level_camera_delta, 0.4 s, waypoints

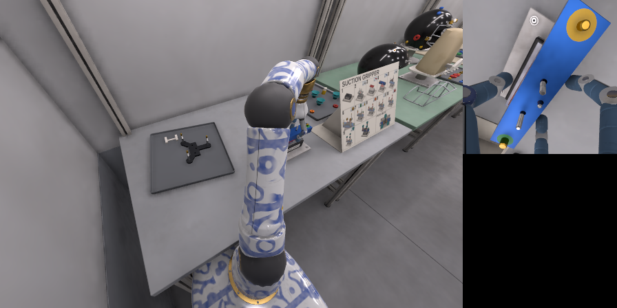R 244 467 559, 3 100 -4, -49 5 87, 74, tips 0 -47 147, 37 24 146, -37 24 146. Base. Head -30 47. Camera 554, 0 73 68, 100 0 0

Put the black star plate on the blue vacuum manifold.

R500497500500500500501t500502500i503499500m497498500 B500500500
